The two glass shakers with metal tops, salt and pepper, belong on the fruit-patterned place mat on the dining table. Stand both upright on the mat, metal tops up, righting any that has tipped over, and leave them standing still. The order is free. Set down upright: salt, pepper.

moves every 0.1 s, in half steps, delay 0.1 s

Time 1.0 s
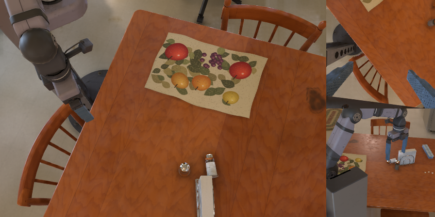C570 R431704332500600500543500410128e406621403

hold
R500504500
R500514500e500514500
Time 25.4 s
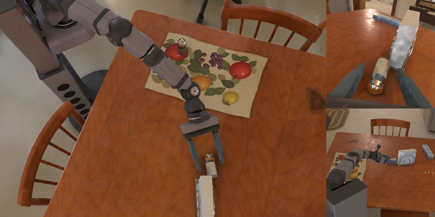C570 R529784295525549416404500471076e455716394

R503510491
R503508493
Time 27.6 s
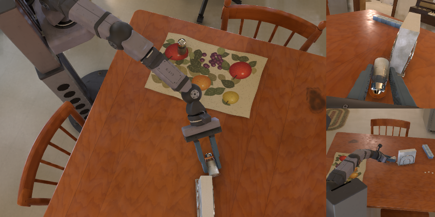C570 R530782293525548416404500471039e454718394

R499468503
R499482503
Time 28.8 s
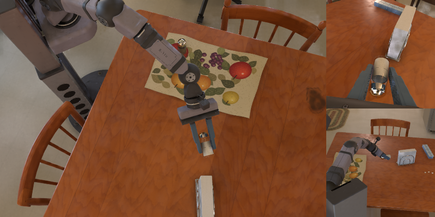C570 R524773311521569431404502473039e452694398

R472498587540502509500
R472498587539502508500
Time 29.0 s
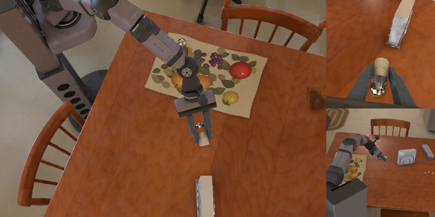C570 R521772320518579441403503474039e450688400

R472498587539504508500
R473500588539502508500
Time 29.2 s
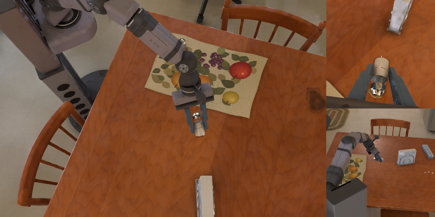C570 R518772330516587453403504476039e448683402

R475500589539502508500
R473500588539502508500
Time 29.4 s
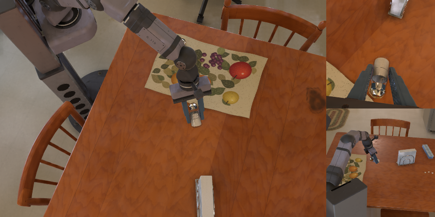C570 R515772339513593466403505477039e446680403

R473502588539502508500
R473502588539502508500
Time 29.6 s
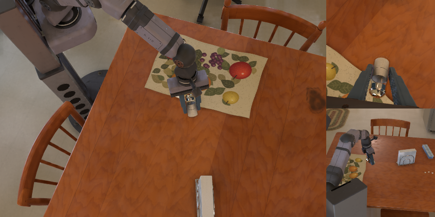C570 R512772349510597479402505479039e445678403

R473502588539502508500
R473502588539502508500
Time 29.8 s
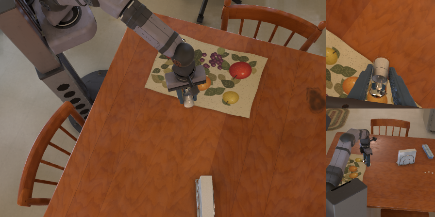C570 R509772358507599492402505480039e444677404

R474504590539502508500
R472506591539502508500
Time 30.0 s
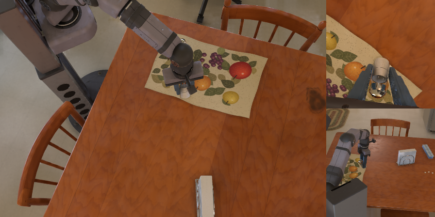C570 R506772368504600507402505482039e443676404

R473508588539502508500
R473512586539502508500
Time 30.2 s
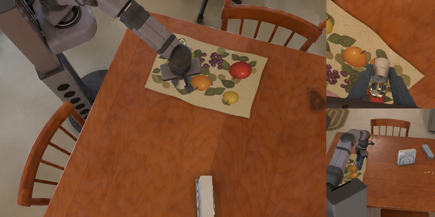C570 R503773378501598520402505483039e443676403

R476518579537502509500
R480526564533502507500
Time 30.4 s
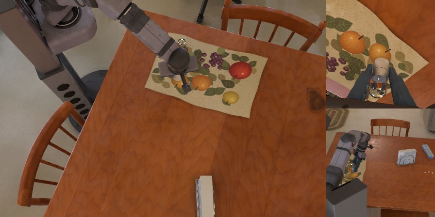C570 R500775387499594534401504485039e443677403

R485532546527502504500
R492532524517502503500
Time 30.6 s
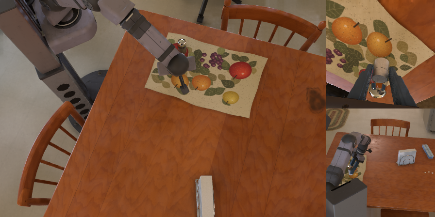C570 R498778393497589545401504486039e444679401

R497530509508500502500
R499526503
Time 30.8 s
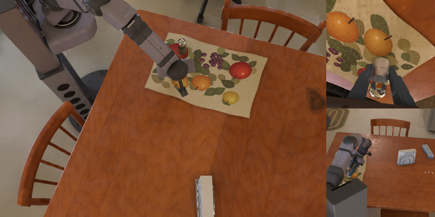C570 R497781395496587549401503486039e446682400

R500518500
R500508500
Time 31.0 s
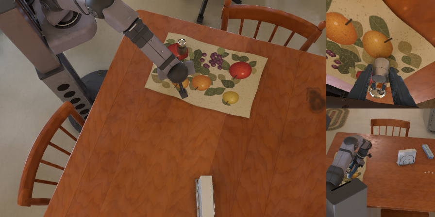C570 R497784396496587550401503486039e446684399

hold
hold
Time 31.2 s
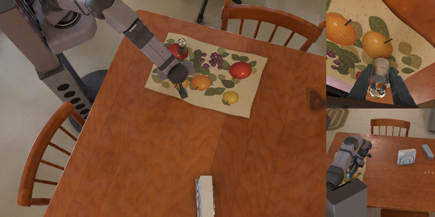C570 R497784396496587550401504486039e447685399

R500504500498500501540
R500504500498500501540
R500502500500500500540
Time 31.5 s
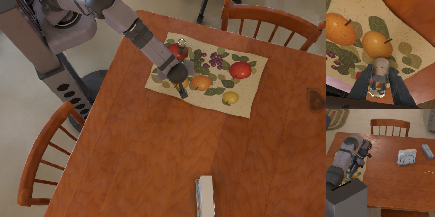C570 R497785395496587550401503486050e447685399

hold
hold
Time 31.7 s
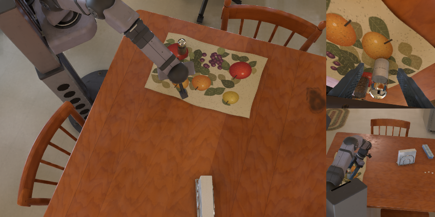C570 R497785396496587550401503486090e447685399

hold
R499492498
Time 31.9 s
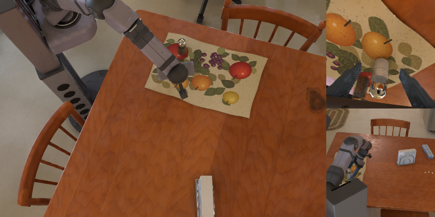C570 R497785395496587550401503486090e447685399

R500480493
R501464487
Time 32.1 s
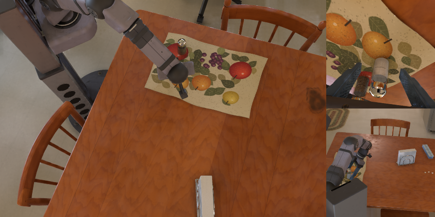C570 R497784395496587550401503486090e447684399

R501448480
R500428476
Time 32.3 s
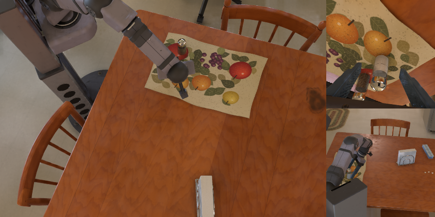C570 R497779394496587550401503486090e446683399

R499408474
R500398476
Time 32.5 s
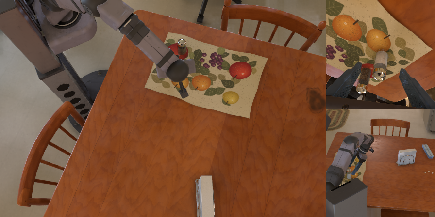C570 R497770391496587550401503486090e444681398

R501396480
R500408486
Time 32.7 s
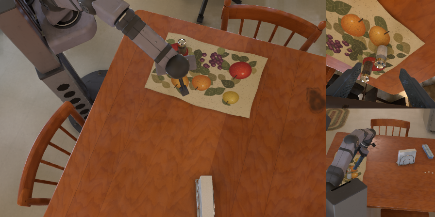C570 R497758388496587549401504486090e442679399

R500430493
R501460497
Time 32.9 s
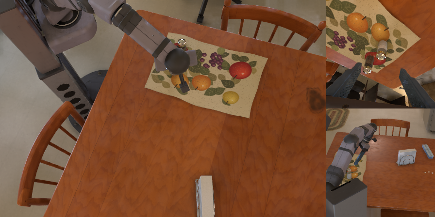C570 R497749386496587549401504486090e441678399

R502484499
hold
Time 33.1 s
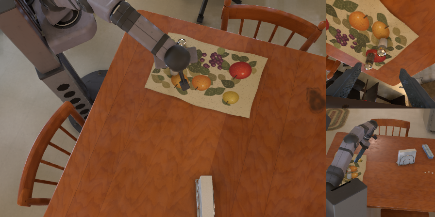C570 R497745386496587549401503486090e441677399

hold
hold
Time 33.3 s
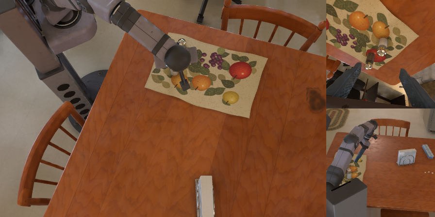C570 R497745386496587550401503486090e441678399

hold
hold
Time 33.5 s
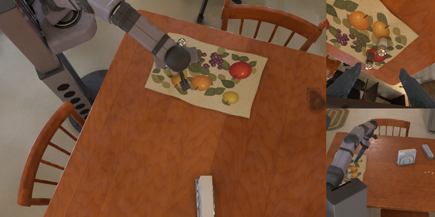C570 R497745386496587550401503486090e441678399

hold
hold
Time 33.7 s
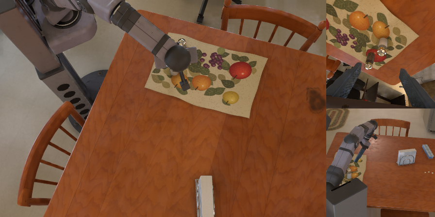C570 R497745386496587550401503486090e441678399

hold
hold
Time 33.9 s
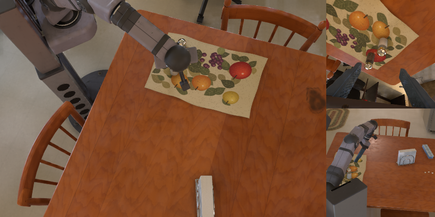C570 R497745386496587550401503486090e441678398

done
